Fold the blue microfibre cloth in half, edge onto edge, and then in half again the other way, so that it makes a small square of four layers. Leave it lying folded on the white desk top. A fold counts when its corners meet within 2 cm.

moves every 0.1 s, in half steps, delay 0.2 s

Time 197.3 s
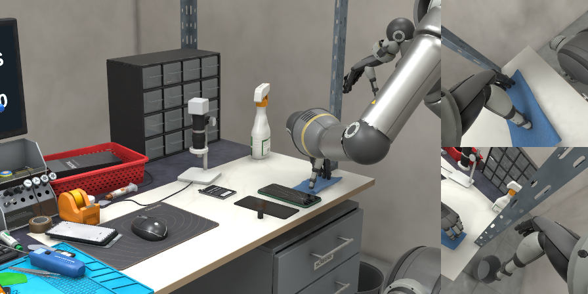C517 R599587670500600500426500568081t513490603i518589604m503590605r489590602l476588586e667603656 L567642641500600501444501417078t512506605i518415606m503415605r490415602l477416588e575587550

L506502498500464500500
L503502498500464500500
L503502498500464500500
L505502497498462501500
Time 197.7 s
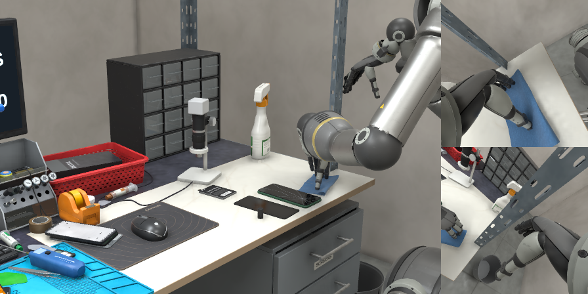C517 R599587670500600500426500568081t513490603i518589604m503590605r489590602l476588586e667603656 L569642640500600500467501406079t512506605i518415606m504415605r490415602l477416588e580588546

L505500497498462501500
L505502497500464500500t500499500i500499500r500501500
L505502497500464500500t500494501i500502500m500502500r500504500l500503502
L505502494497464500500t500489502i500505501m500503500r500505500
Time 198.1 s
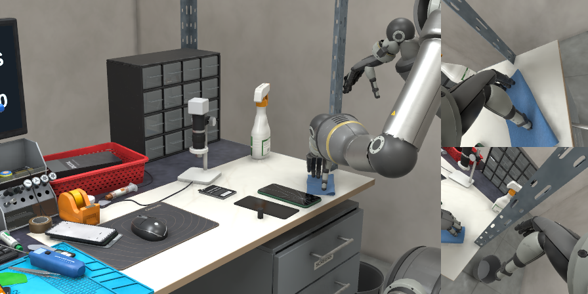C517 R599587670500600500426500568081t513490603i518589604m503590605r489590602l476588586e667603656 L570642640500600500495500400079t512506605i518415606m503415605r490415602l477416588e587591542

L505502494497464500500t501487502i500506501m500504500
L505502494500464500500t501491501
L506502491500464500500t501497500r500501500l500501501e564522504
L505504489498464501500t501502500i500496499r500501500
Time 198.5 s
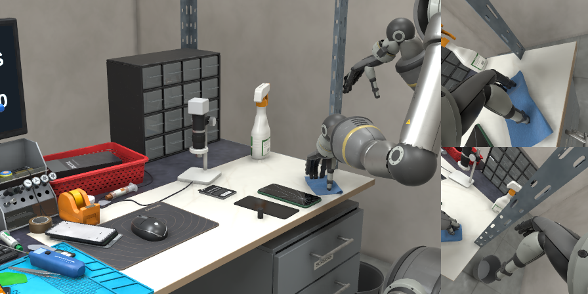C517 R599587670500600500426500568081t513490603i518589604m503590605r489590602l476588586e667603656 L571641639500600500522500402064t512496606i518422607m504418605r490420602l477419589e597595541

L506504491498464501500t501505499r500502500l500502501
L505504489498464501500t501506499m500499500
L506504488500464500500t501505499i500496499
L506502488500464500500t500504499
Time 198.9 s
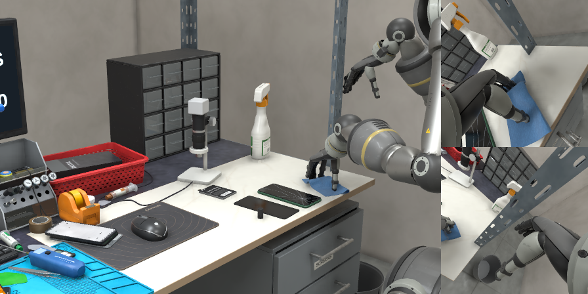C517 R599587670500600500426500568081t513490603i518589604m503590605r489590602l476588586e667603656 L572641637500600500548500412064t512497606i518421607m503418605r490421602l477421590e610599543

L506502491497466500500t500503500i500496499
L504502492497468500500t500503500
L503502493500476500500e534504513
L501502494500484500500e512500504
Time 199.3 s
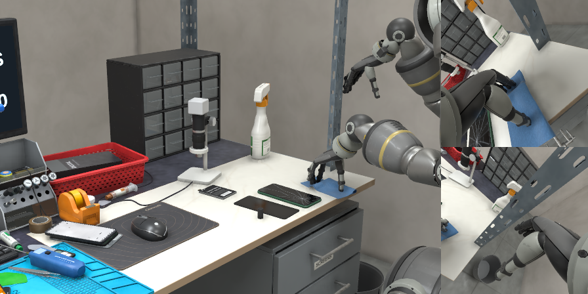C517 R599587670500600500426500568081t513490603i518589604m503590605r489590602l476588586e667603656 L573642634500600500569500428071t512502605i518419607m504417605r490422602l477421590e623602547

L500502497t500499500
Lt500497500i500500499
Lm500501500
hold
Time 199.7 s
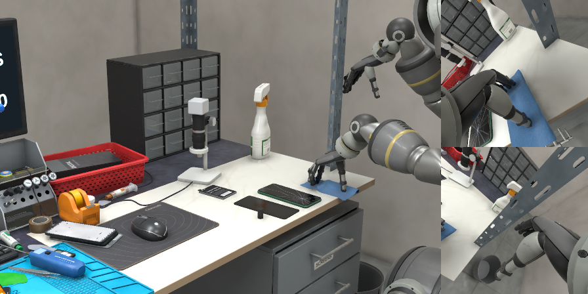C517 R599587670500600500426500568081t513490603i518589604m503590605r489590602l476588586e667602655 L573642633500600500576500435073t512503605i518418606m504417605r490422602l477421590e628602548

Lt500501500
Li500498499
L502500499500498500500t500499500i500499499
L507488495505500507500t501485501i500505500m500504500
L511474492512500514500t502471499i499512500m500508500
L516472484518500522500t502464496i499516500m500510500
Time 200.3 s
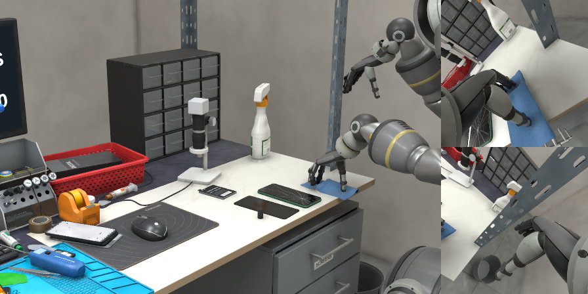C517 R599587670500600500426500568081t513490603i518589604m503590605r489590602l476588586e667603656 L573642633500600500576500435070t512502605i518420607m504418605r490422602l477421590e628602548

L520480476523502526500t501475495i500512498m500508500r500502500l500501501
L524490471524502527500t499520499i501484497m500501500r500503500l500503501e546464436
L525498470525500529500t499514501i501503498m500512500r500514500l500513502e551462444
L525502470525502529500t499516501i500502498m500508500r500512500l500511501e567460463
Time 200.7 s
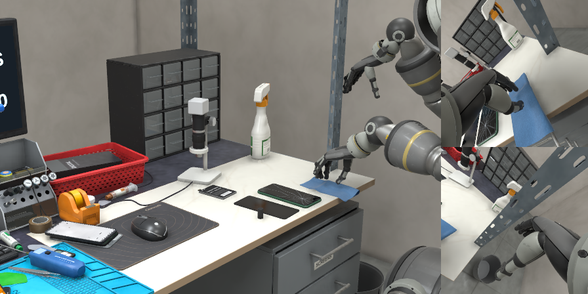C517 R599587670500600500426500568081t513490603i518589604m503590605r489590602l476588586e667602656 L576636630486598513574519436023t514468603i517437607m504427605r490422602l477421590e637598540

L526504472525502529500i500496499m500501500r500499500l500502500e596462494
L525504470528502529500i500492500m500498500r500497500l500499499e629462537
L526508472527502528500t500499500i500496500m500501500r500500499l500502500e649462586
L528512473524504527500i500506500m500505500r500505500l500505500e625468612
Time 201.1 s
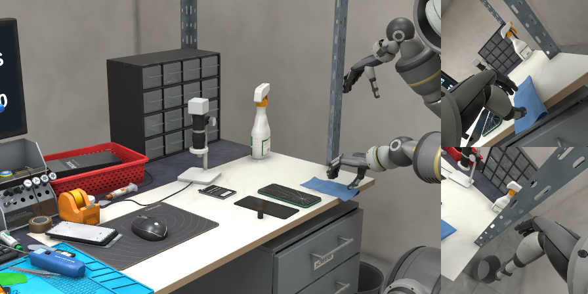C517 R599587670500600500426500568081t513490603i518589604m503590605r489590602l476588586e667602656 L581636624465589531567546442038t513485604i518434605m504435605r490433602l477432592e652590532

L523514477524502527500i500510500m500505500r500505500l500505500e577480595
L516518484525500529500t500497500i500501500m500501500r500505500l500502500e526500565
L506524491526500530500t501486498i500504499m500503499r500505500l500502500e490520539
L499528498523500526500t500499500i500502500m500501500r500502500e470532523
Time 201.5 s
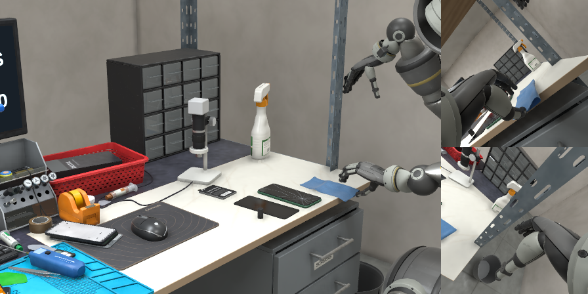C517 R599587670500600500426500568081t513490603i518589604m503590605r489590602l476588586e667603656 L586638619449572547554569451037t513484604i518432606m504437605r490433602l477435592e677583551

L490528507519500521500t500499500i500503500m500502500r500502500e460534513
L482518515511500512500t499506501i500503500m500500501e461530503
L478508521e468522496
L486504515e483510493
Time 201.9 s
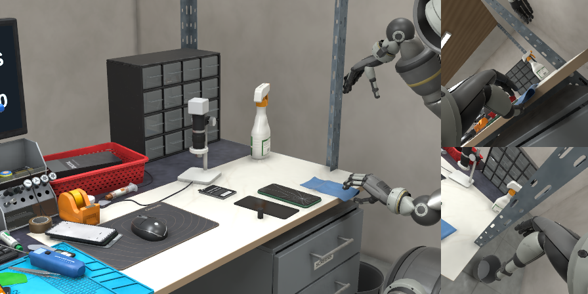C517 R599587670500600500426500568081t513490603i518589604m503590605r489590602l476588586e667603656 L586643618437552557539585465030t513479604i518436605m504439605r490437602l477436592e672589558

hold
Lt500501500
hold
L498500501t500499500i500501500m500501499r500501500l500501500
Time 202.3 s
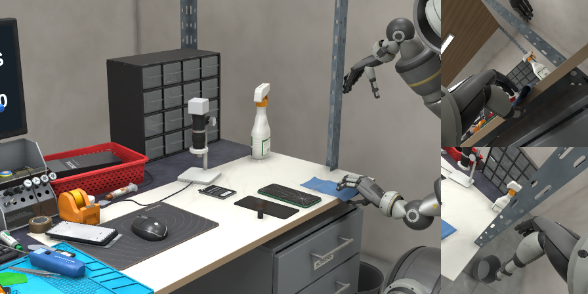C517 R599587670500600500426500568081t513490603i518589604m503590605r489590602l476588586e667603656 L583644621436550558537586466032t513482604i518438605m504438606r490438602l477436592e668592557

L495498503t500497500m500502499
L493498507t501492499i500503500m500503499r500504500l500504500e491504494
L496498505t500498500i500502500m500503500r500503500l500503500e492502489
L499496498t500497500i500504500m500504500r500504500l500504500e495500486
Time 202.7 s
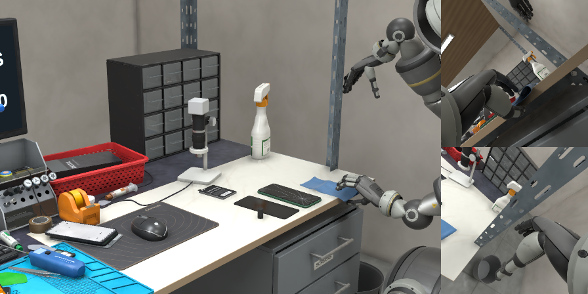C517 R599587670500600500426500568081t513490603i518589604m503590605r489590602l476588586e667603656 L582644622436550558537586466029t513481604i518439605m504440605r490439602l477437592e668592557

L503494498i500504500m500504500r500504500l500504500e498498487
L503494498t500497500i500504500m500504500r500505500l500505500e498498487
L504496495t500496500i500504500m500504500r500504500l500504500e500496486
L505496494t500501500i500501500m500499500r500503500l500504500e500496486
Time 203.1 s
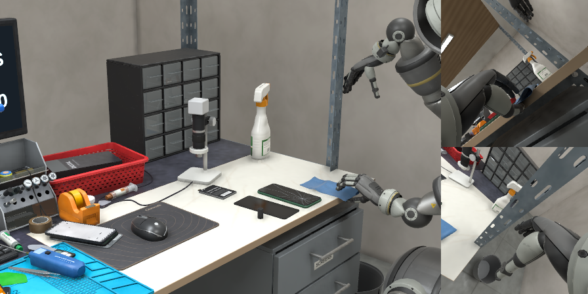C517 R599587670500600500426500568081t513490603i518589604m503590605r489590602l476588586e667603656 L582643622436551558537586466021t513477604i518443605m504444605r490444602l477442592e666592554

L505498497t500496499i500502500m500501500r500504500l500504500e496498488
L503502498t499500500i500501500r500501500l500501500e496500491
Li500501500m499500500r500501500l500501500e495502496
Lt500496499i500503499m500501500r500502500l500502500
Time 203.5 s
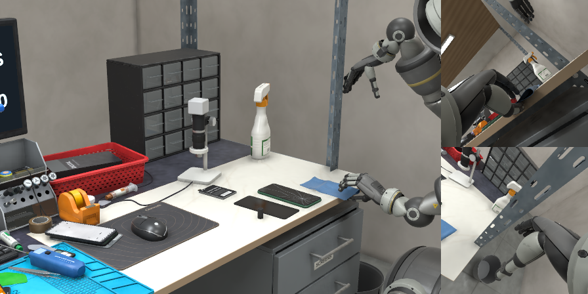C517 R599587670500600500426500568081t513490603i518589604m503590605r489590602l476588586e667603656 L583642621436550558537586466016t513475604i517446605m504446605r490448602l477447592e666591551

Lt501490498i500505499m500502500r500503500
Lt500500501i500500501m500501500r500501500l500501500
Lt500500501i500502501m500503500r500503500l500503500
Lt499500501i500503500m500504500r500505500l500505500
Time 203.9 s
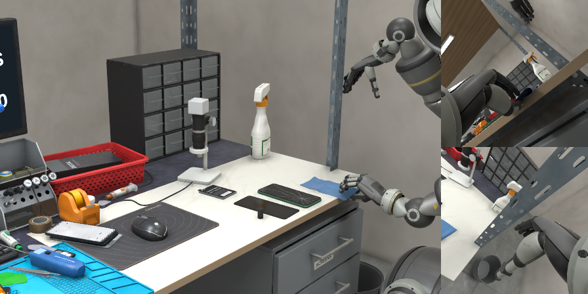C517 R599587670500600500426500568081t513490603i518589604m503590605r489590602l476588586e667602655 L583643621436550558537586466008t513469603i517450604m503447605r490451602l477449592e666591550

Lt500496500i500506499m500504500
Lt500496500i500506500m500505500r500505500l500505500
Lt500496500m500505500r500505500l500505500
Lt500496500i500504500m500505500r500505500l500505500
